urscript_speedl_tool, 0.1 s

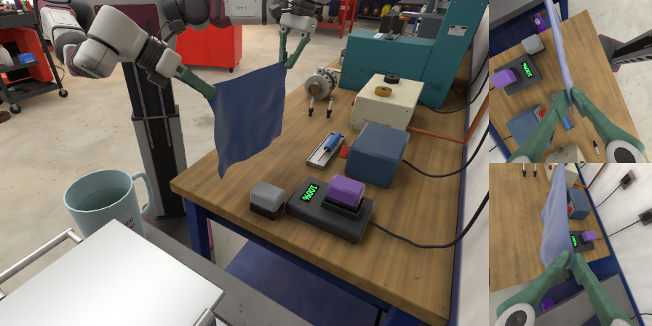R -80 246 603, 76 62 19, 44 -29 -85, 1. L 116 243 795, -23 96 -14, -71 -7 70, 2. Camera 1453, 0 59 81, 100 0 0

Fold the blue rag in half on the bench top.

speedl(in_tool([-0.055, -0.025, 0.048, 0.00, 0.00, 0.00]), a=5) # right
rq_move(255) # right
speedl(in_tool([-0.027, -0.009, 0.070, 0.00, 0.00, 0.00]), a=5) # left
rq_move(255) # left
